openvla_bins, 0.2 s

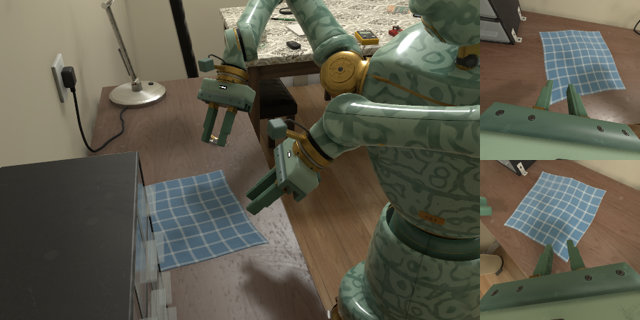R -55 -45 978, -28 96 -4, -88 -23 42, 28. L 25 70 801, -68 61 40, 0 -54 84, 28. Camera 1388, -4 -84 -54

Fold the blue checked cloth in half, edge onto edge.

128 146 139 146 132 120 64 127 146 139 128 140 110 64
